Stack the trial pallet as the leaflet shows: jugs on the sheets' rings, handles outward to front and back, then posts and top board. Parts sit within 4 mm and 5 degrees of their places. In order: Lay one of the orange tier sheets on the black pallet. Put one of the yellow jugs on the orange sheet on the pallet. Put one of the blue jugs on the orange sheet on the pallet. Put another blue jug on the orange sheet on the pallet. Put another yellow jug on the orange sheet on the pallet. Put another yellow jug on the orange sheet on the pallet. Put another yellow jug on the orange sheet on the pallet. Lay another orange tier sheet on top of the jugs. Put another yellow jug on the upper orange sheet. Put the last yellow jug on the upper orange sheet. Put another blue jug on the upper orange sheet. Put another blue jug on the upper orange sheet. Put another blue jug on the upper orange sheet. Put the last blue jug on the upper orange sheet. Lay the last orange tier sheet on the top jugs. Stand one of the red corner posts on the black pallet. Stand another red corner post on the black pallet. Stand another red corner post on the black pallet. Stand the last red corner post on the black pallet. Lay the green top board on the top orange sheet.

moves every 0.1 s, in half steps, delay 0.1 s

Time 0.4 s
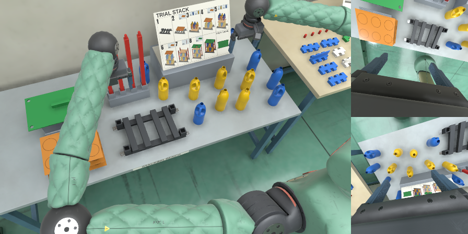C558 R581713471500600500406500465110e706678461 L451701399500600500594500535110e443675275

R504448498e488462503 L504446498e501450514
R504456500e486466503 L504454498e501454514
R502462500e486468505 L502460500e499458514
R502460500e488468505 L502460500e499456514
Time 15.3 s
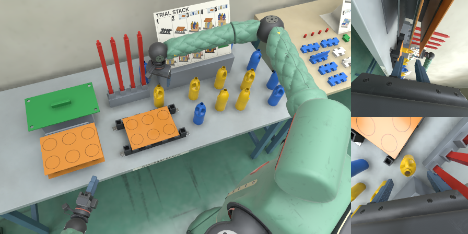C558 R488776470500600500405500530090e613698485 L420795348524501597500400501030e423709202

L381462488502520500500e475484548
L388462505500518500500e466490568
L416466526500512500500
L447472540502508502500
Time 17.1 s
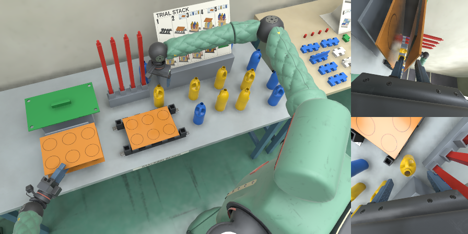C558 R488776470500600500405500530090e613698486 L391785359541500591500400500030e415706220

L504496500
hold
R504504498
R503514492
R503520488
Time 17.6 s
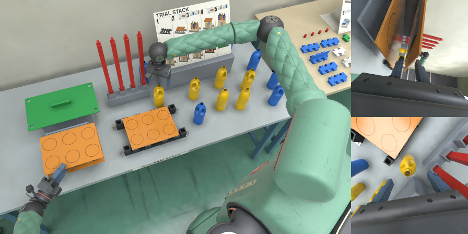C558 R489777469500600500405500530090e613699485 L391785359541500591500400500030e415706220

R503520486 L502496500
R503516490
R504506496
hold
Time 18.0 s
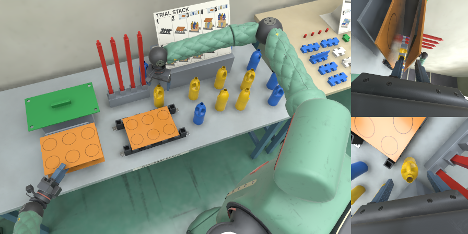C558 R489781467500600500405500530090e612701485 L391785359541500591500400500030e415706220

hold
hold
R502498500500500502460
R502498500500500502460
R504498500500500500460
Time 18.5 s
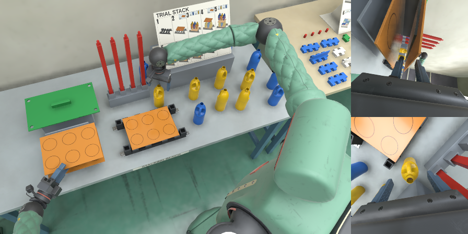C558 R489781467500600500405500530084e612701485 L391785359541500591500400500030e415706220

R504498500500500500460
R502498500500500500460
R502496500500500500476
hold
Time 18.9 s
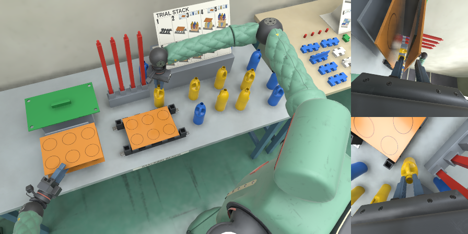C558 R489782467500600500405500530017e612701485 L391785359541500591500400500030e415706220

hold
R504498500
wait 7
R502494500
R502480500e488494499
R502460496e486482499
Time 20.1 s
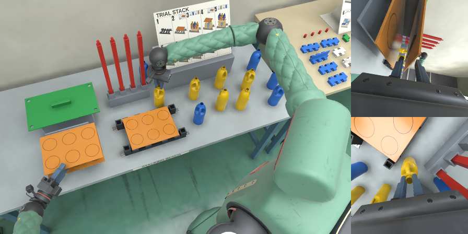C558 R489781467500600500405500530017e612701485 L391785359541500591500400500030e415706220

R495436478500494500500
R487422453498484500500
R475422426500472500500
R468432406500462500500
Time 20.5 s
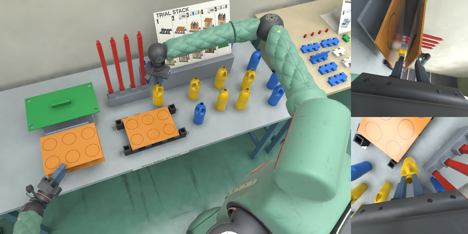C558 R487770462500600500403500525017e611695485 L391785359541500591500400500030e415706220

R461446396500456500500e427476487
R459454393498454500500 Le495504516
R456464387500454500500
R454478385500456500500
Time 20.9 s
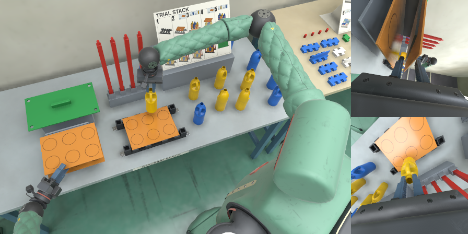C558 R477757438500600500400500490017e594687482 L391785359541500591500400500030e415705220

R456500385500462500500
R454512387498466500500
R459528402498472500500
R469540420500480502500
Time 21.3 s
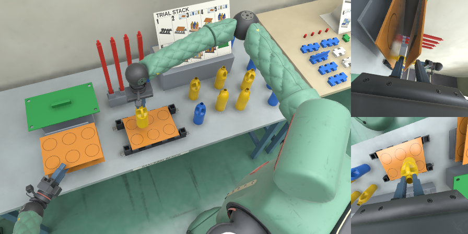C558 R469757417500600500406500466017e579689477 L391785359541500591500400500030e415705220

R483540451500488502500
R494534476
R502516496
hold
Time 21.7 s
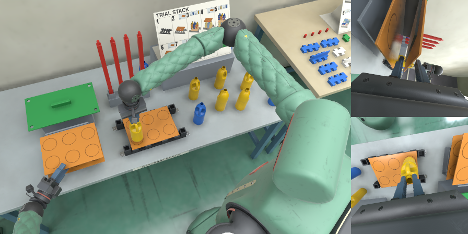C558 R463766405500600500410500456017e569694473 L391785359541500591500400500030e415705220

hold
hold
R502506500500508500500
R500514500500516500500
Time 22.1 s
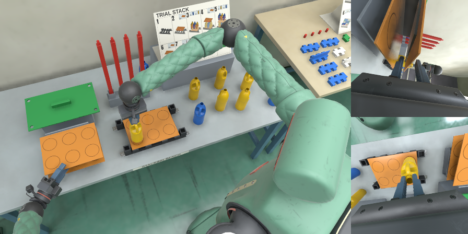C558 R463766405500600500410500457017e569695473 L391785359541500591500400500030e415705220

R502514500500516500500
R502510500500510500500
R504504500
R504500500
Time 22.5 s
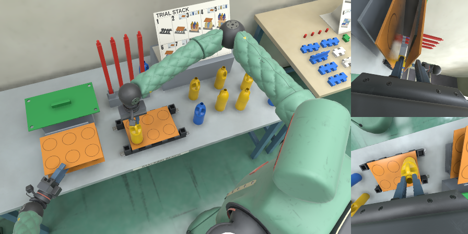C558 R463769405500600500406500465017e569696473 L391785359541500591500400500030e415705220

hold
hold
R502498500500502500540
R502498500500502500540
R502498500500500500540
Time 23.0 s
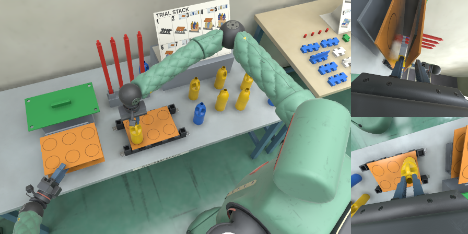C558 R463770405500600500406500466017e569696473 L391785359541500591500400500030e415705220

R502498500500500500540
R504498500500500500540
R504496500500500500533
hold
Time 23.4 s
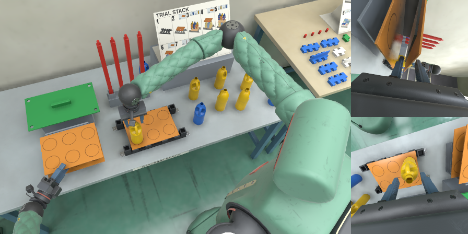C558 R463770405500600500406500466057e569697473 L391785359541500591500400500030e415705220

hold
R502498500
hold
R502488500
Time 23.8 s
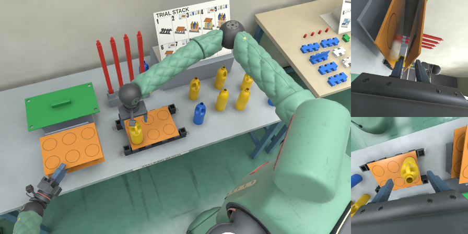C558 R463770405500600500406500466090e569697473 L391785359541500591500400500030e415705220

R504468500
R516452505e508476503
R539448515500504500500
R568454532500510500500
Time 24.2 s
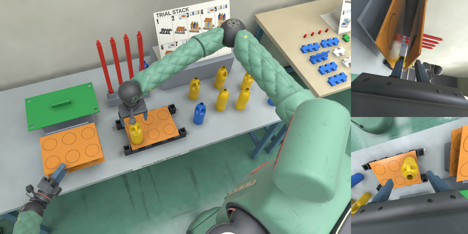C558 R465763405500600500406500467090e573691475 L391785359541500591500400500030e415706220

R599464543500514500500
R618478554500518500500
R624490556500520500500e621496534
R624500556500522500500
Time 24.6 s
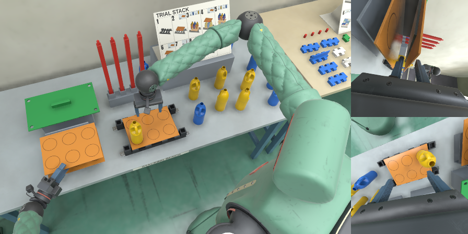C558 R483758414500600500403500476090e590689481 L391785359541500591500400500030e415705220

R626508556500522498500
R626518556500522498500
R626524556500520498500e637516509
R622528552500516500500e630514499
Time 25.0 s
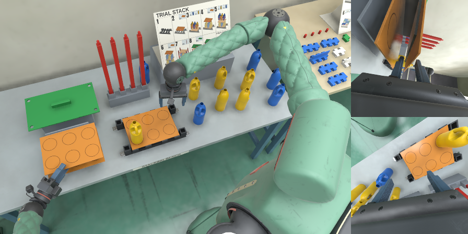C558 R509759426499600500400499491090e620691486 L391785359541500591500400500030e415706220

R624534552500514500500e634518491
R613540547500512498500
R599550541500510498500
R570550529500506500500
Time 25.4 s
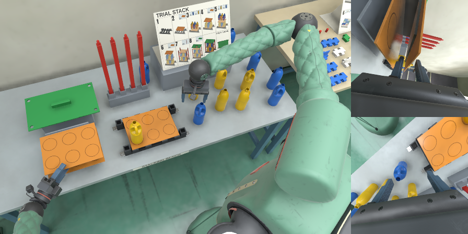C558 R534767436500600500400500502090e649694485 L391785359541500591500400500030e415706220

R539546515
R514530505
R504512502
hold
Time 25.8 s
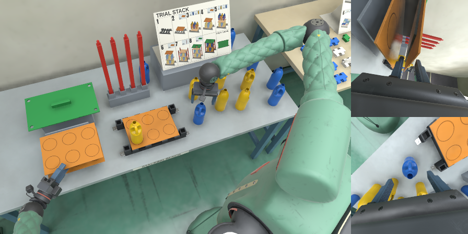C558 R543776441500600500400500505090e661698482 L391785359541500591500400500030e415706220

hold
hold
R502516500500500500460
R500534500500500500460e482508505
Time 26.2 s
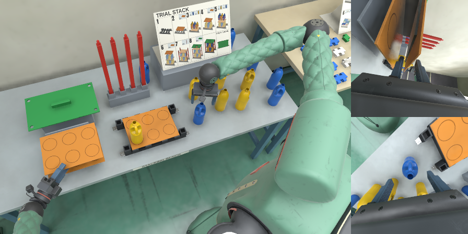C558 R543777441500600500400500505090e661699482 L391785359541500591500400500030e415706220

R500528500500500500460e480510503
R502508500500500500460e488502503
R502498500500500500460e490500503
R502498500500500500460
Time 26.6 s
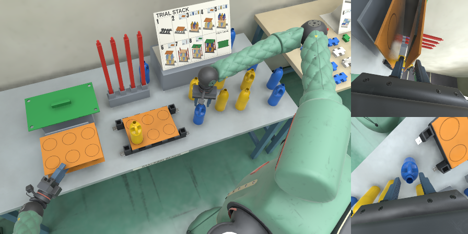C558 R543782441500600500400500505046e660700482 L391785359541500591500400500030e415706220

R502498500500500500476
hold
hold
R504496500
R502482500
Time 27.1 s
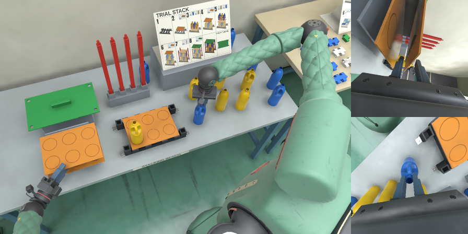C558 R543782441500600500400500505018e659699482 L391785359541500591500400500030e415706220

R498464498
R477446491500494500500
R453436483500486500500
R426440473500478500500
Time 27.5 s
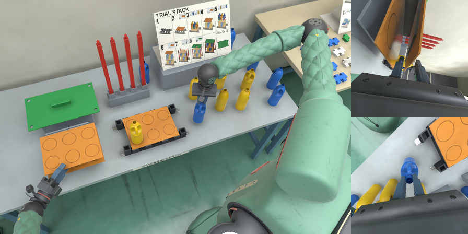C558 R541775440500600500400500503018e658697483 L391785359541500591500400500030e415706220

R405448462500474500500e381480518
R399454455500470500500e367478513
R396456449500466500500e362476507
R400466445500466502500e366482499
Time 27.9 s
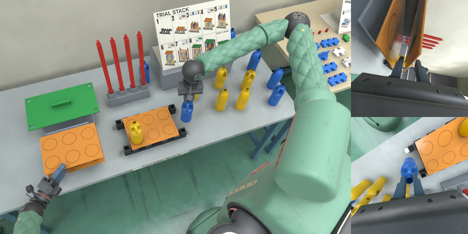C558 R522764433501600500401501484018e635692486 L391785359541500591500400500030e415706220

R400472443500464502500
R400486443500466502500
R398496445498468502500
R411518452500472500500
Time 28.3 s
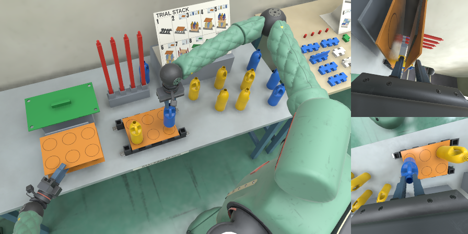C558 R497758419500600500410500457018e601690484 L391785359541500591500400500030e415705220

R429530463500478502500e404518476
R460532479500486502500
R487528491
R502516500
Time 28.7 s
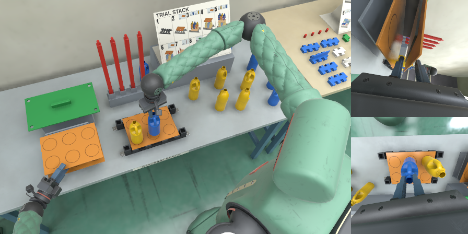C558 R484764413500600500416500445018e589692481 L391785359541500591500400500030e415706220

hold
R502498500
hold
hold
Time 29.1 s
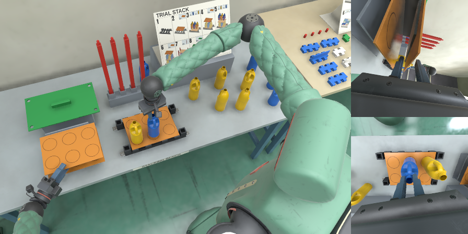C558 R484767412500600500417500445018e589693481 L391785359541500591500400500030e415705220

hold
R504504500
R502510500500498500500
R502514500
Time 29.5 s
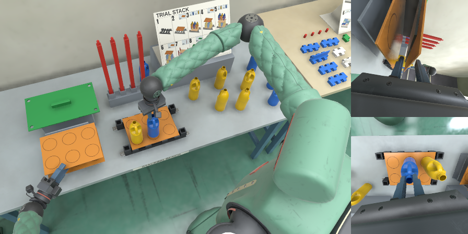C558 R484767412500600500417500445018e589693481 L391785359541500591500400500030e415705220

R502510500
R502506500
hold
hold
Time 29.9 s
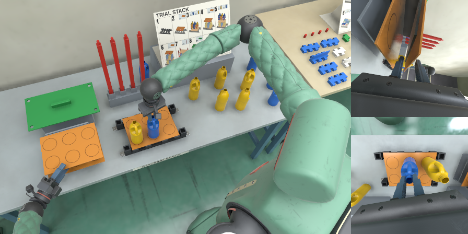C558 R483770412500600500417500444018e588695481 L391785359541500591500400500030e415705220

R504498500500500502540
R504498500500500500540
R502498500500500500540
R502498500500500500540
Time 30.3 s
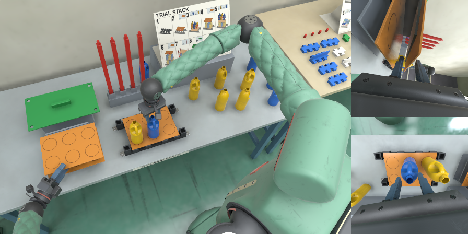C558 R483770412500600500417500444054e588695481 L391785359541500591500400500030e415706220

R502498500500500500532
hold
R504494500
R504478500
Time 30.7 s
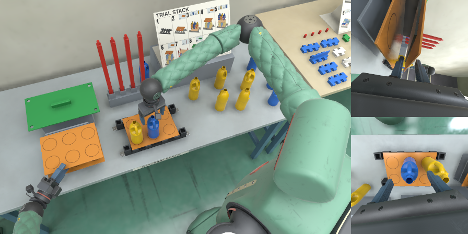C558 R483770412500600500417500444090e588695481 L391785359541500591500400500030e415705220

R502456500
R498424504500506502500
R493398509500512502500e498452498
R481382519500526500500e487444493
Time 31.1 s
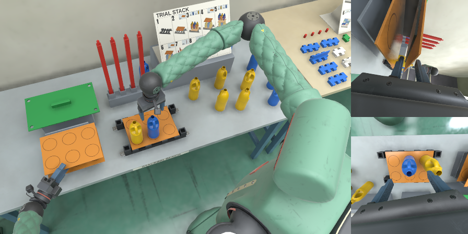C558 R483758413500600500415500447090e589691481 L391785359541500591500400500030e415705220

R468380530500540498500e479448489
R457388543498552500500e477450487
R449396551500560500500e475448486
R446408556500566500500
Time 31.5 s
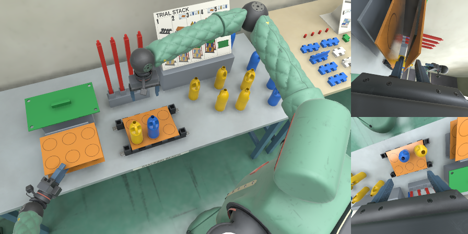C558 R473732422500600500402500481090e587675479 L391785359541500591500400500030e415705220

R442416558500570500500
R440424564500572500500
R438432566502572502500
R438438568502572502500
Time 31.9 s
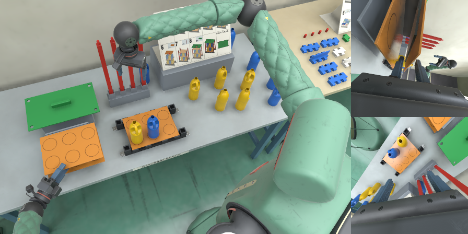C558 R462718433501600499404501527090e582669476 L391785359541500591500400500030e415705220

R438442568500572502500e446470472
R437444574500574500500
R437446576502572500500
R437450580502570502500
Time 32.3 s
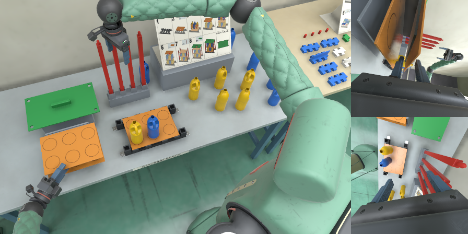C558 R447706449501600499432501573090e574661471 L391785359541500591500400500030e415705220

R441454584502570502500
R448464592502572500500
R456478595502574500500
R470496598502578502500
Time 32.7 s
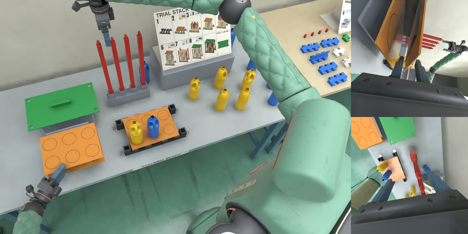C558 R434697467501600499478501598090e563657464 L391785359541500591500400500030e415705220

R490518595502578502500
R516540589502578500500
R535558576502578500500
R548572563502576500500e515538519
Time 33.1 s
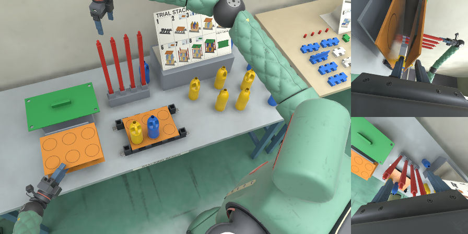C558 R433702486501600499535501594090e558659462 L391785359541500591500400500030e415705220

R556580554502574500500e526536522
R561586546502570502500
R563590540500566502500
R565596536500564500500
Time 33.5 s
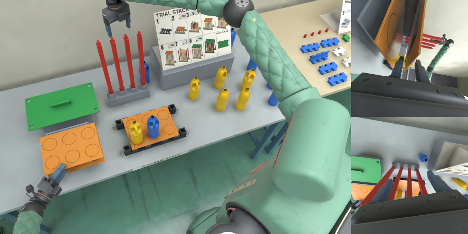C558 R445721497500600500579500562090e569665469 L391785359541500591500400500030e415705219

R564598532500562500500
R562604528500558500500
R560608526500552500500
R553614520500546500500
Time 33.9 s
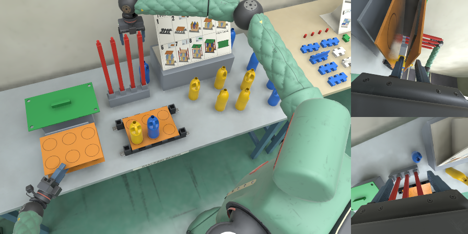C558 R457743504500600500598500522090e581674476 L391785359541500591500400500030e415705219

R547616519500540500500e509556509
R537614512500530500500
R527600508500520500500
R514576503500510500500
